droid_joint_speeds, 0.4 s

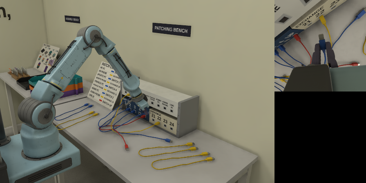R joints -11 43 -16 107 11 10 6, 635 -29 870, 39 -15 -91, -34 -94 0, 14. Torso joints 512. Base. Camera -251 -969 1446, 62 71 -33, 75 -66 0

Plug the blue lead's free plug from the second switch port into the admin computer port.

[0.56, -0.14, 0.54, -0.15, -0.34, 0.20, -0.63, 0.89, 0.000, 0.000, 0.000, 0.000]
